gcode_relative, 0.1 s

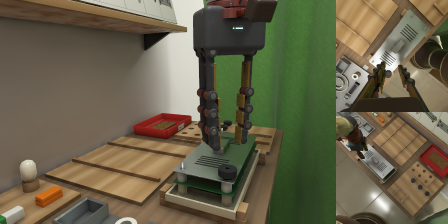R 556 -87 940, 0 0 -100, -100 -7 0, 38. Camera 705 249 1056, -16 -96 -22, -98 18 -3

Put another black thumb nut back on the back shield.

G91 G1 X-7.4 Y-23.0 Z0.1 A0.1 B0.0 C2.7 S37.7
